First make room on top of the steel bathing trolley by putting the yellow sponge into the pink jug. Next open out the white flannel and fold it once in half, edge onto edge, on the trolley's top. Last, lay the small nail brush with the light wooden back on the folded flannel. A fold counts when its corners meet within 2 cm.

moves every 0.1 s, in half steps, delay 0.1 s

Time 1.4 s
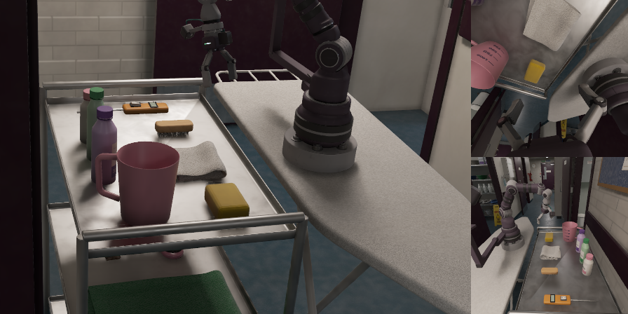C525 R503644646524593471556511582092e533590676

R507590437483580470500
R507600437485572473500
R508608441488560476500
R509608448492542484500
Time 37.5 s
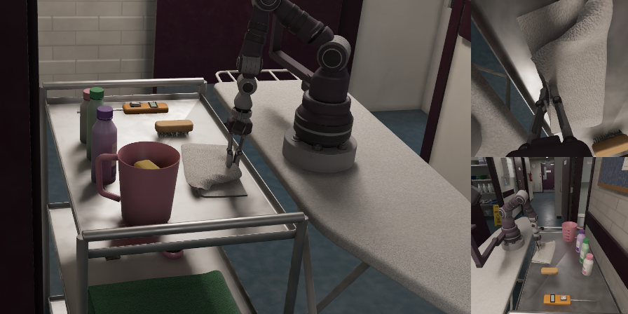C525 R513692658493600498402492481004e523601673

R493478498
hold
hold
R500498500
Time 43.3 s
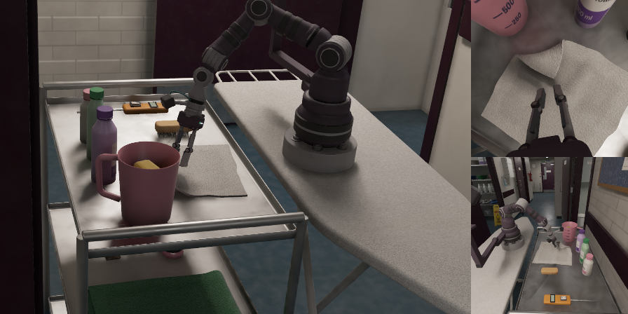C525 R483690648480592467415500553016e520610680

R459518432
R452508420
R449502415
R448494416
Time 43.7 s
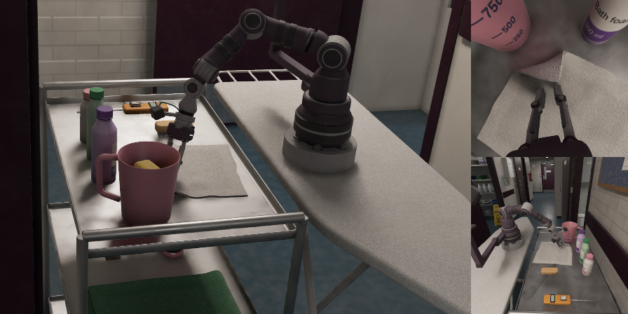C525 R477693639479591466415500553016e517616674

R459474432
R476452455500504500503
R510440484505516493500
R545442504511532488505
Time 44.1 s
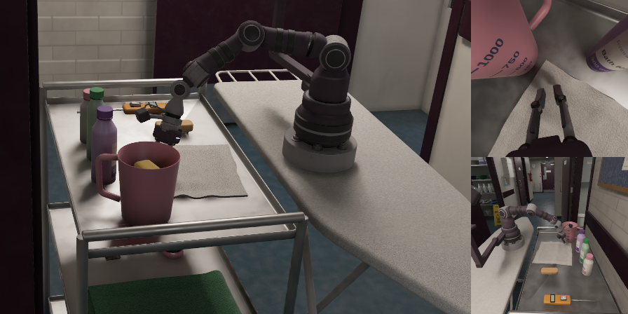C525 R471689629478592466416500554016e516620664

R572458515517548483500
R588476518522558479500
R585492508524564475500
R573504494524566472503
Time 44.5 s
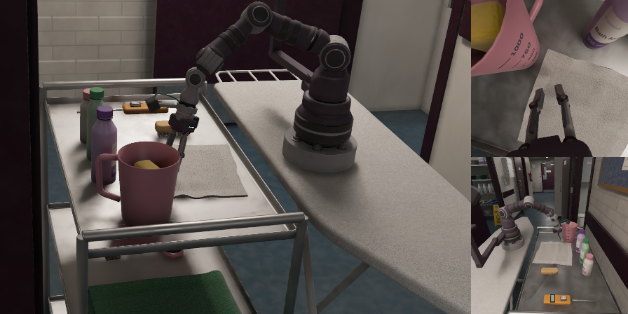C525 R481682630480596479431502572021e518609664

R556512477523566468500
R543516464520564468500
R530514462515556472500
R523512468512544477500
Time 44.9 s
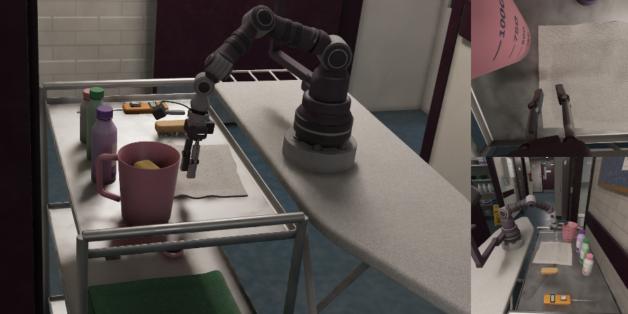C525 R489684627491599495459501591024e519609657

R513508478507530484500
R508504488
R505502493502508496500
hold
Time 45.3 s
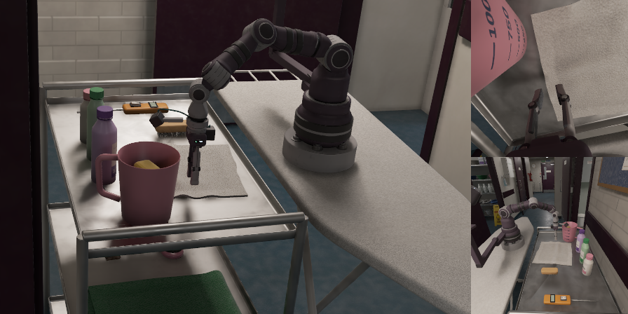C525 R492685624500600500475500597024e520614649

hold
hold
R499514498508502506500
R497526497513502513500
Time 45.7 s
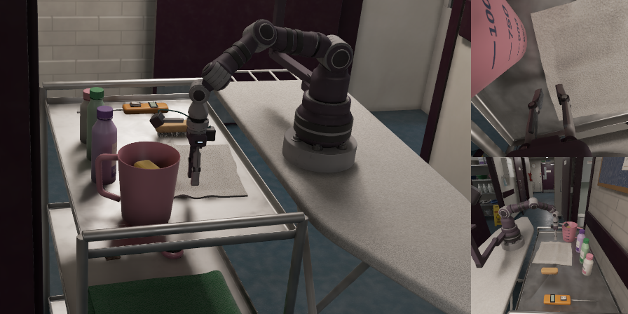C525 R492685623500600500476500597024e520614649

R499540496518504516500
R499546496517504517500
R500544497513502513500
R500536500
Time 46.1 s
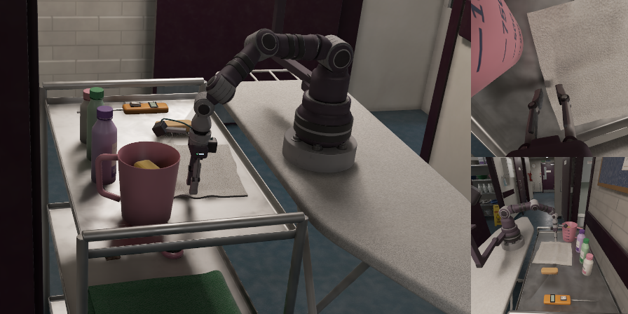C525 R492691623492599509478490597024e522618644

R500526500
R500516500
R500510500500500500500
R500504500500500500495
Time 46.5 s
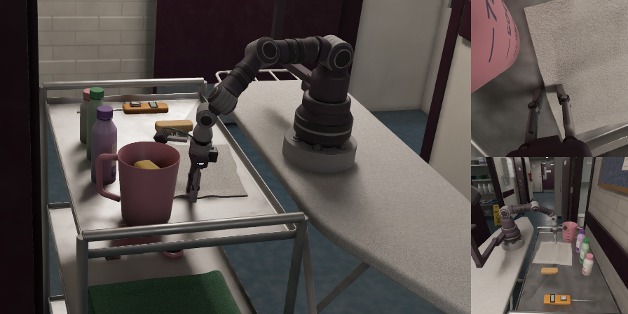C525 R492695623490599511478487597024e522621642

R500502503497500500500
R499502506494500499491
R498500510490500498500
R498500510483500496493
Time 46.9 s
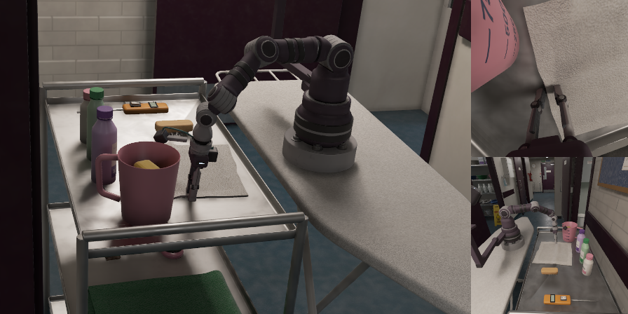C525 R492695623490599510478488597017e522621643

R497498513467500491500e471488574
R496496514453500487493
R497496515446500488500
R496496514449500488494
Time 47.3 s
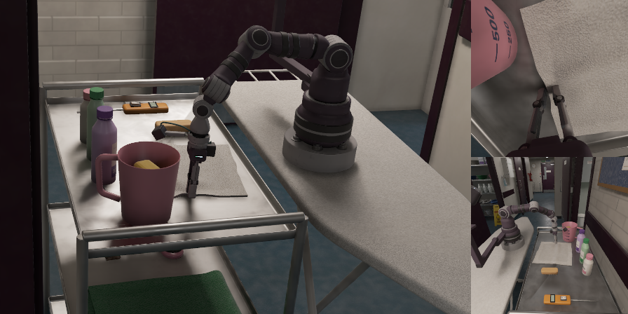C525 R491695625495600493478506597010e518619652

R497498513462500492495
R498502510478500495495
hold
R500502503
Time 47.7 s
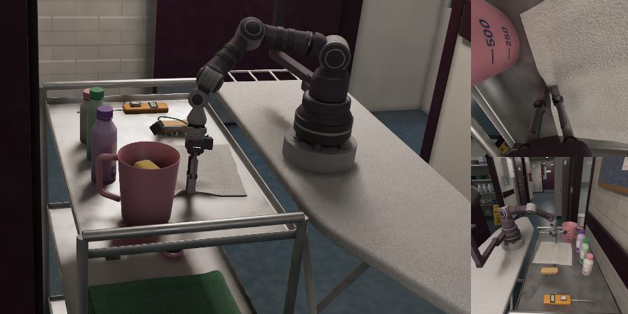C525 R491694627499597474479525594008e516619664

R498490504
R499478506
R499478506
R500484503
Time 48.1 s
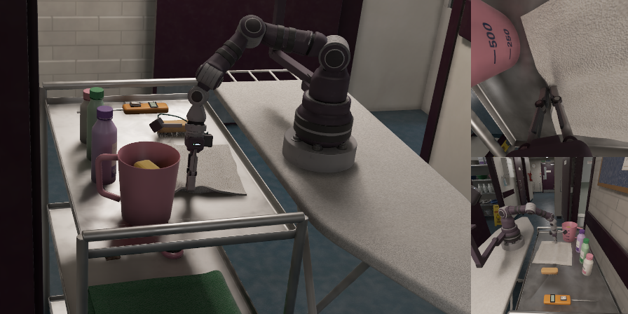C525 R491692627499596473479526594004e516618666

hold
hold
R500498500500500500490
hold
hold
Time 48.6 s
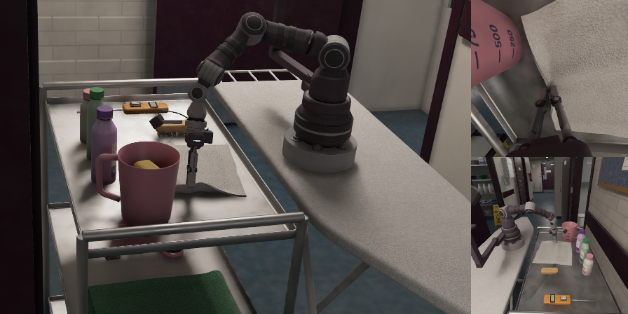C525 R491691628499596473479526594003e516616666

hold
hold
hold
R495472528503500500500
R489450559504500502500
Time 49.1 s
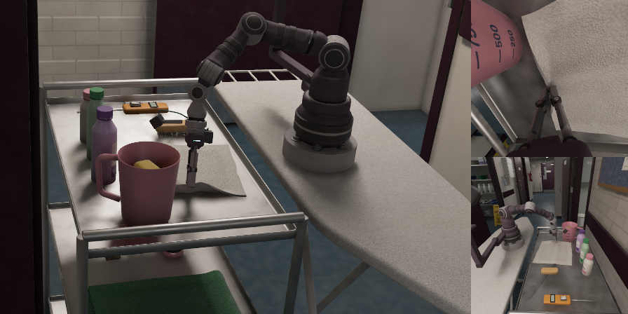C525 R491691627499596473479526594003e516616666

R478444607507502502500
R469458651510500502500
R462476685515500503500
R459490704522500505500
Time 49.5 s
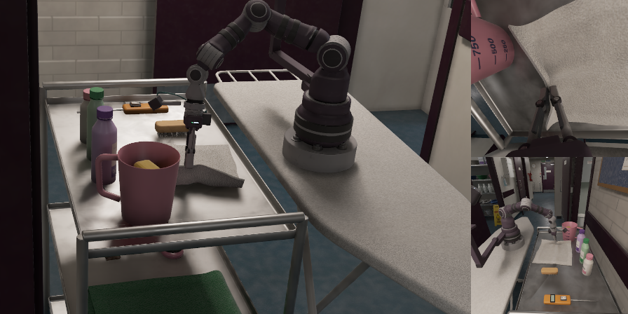C525 R488684640498597476479524595003e519610674

R459500706528500505500
R461512694531500506500
R471538647529500507500
R482562593526500507500
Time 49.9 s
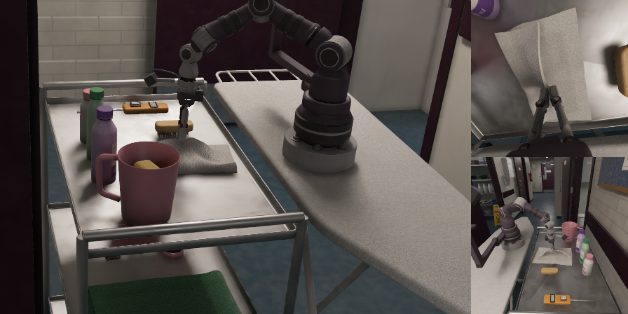C525 R482683670496599487479512597003e521608681

R491558549
R497540521
hold
hold
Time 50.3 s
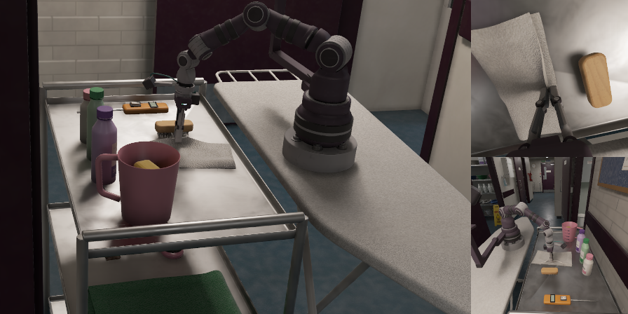C525 R480690682493600497478501598003e520614682

hold
hold
R500502500502500499527
hold
hold
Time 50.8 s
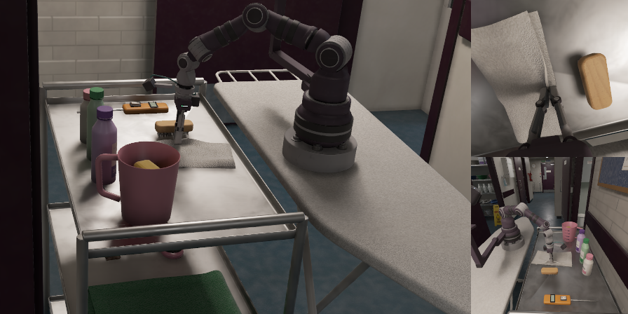C525 R480691682493600498478500598003e519615682

hold
hold
hold
hold
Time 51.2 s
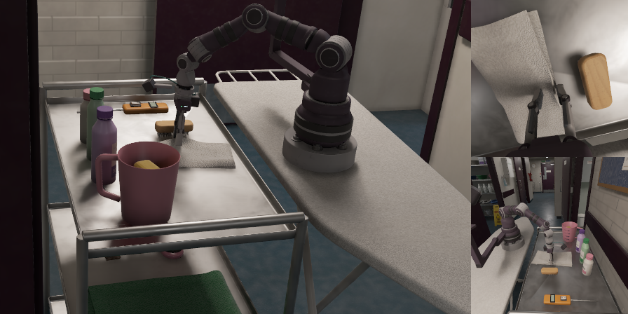C525 R480691682494600499478500598029e519615682

hold
R498492501
R498478504
R497458513498498501507e510478512
R495440525498498504500
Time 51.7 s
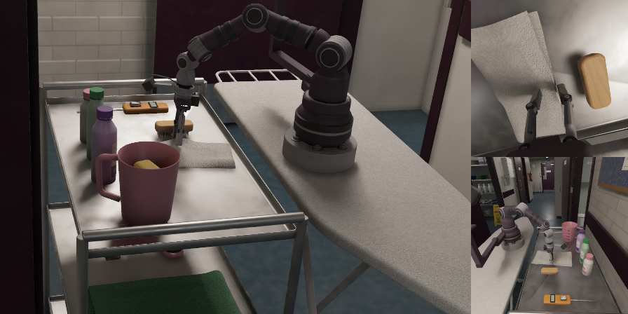C525 R480690683494600499478500598030e519614682

R494430539498494507521
R494428552498492510500
R493438563498490510524
R491458573496488511500
